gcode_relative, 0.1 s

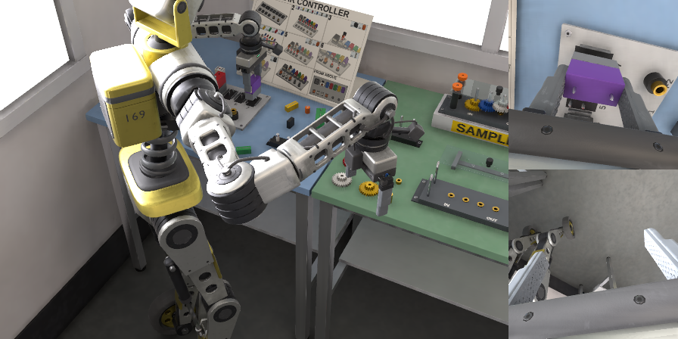R 290 -475 352, 0 0 -100, 0 -100 0, 110. L 371 336 82, -1 0 -100, -78 -62 0, 55. Base. Camera -230 -1254 1232, 26 70 -67, 92 -38 -4

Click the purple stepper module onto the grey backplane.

T2 G91 G1 X0.0 Y0.1 Z-4.9 A0.0 B0.0 C0.0 S45.2
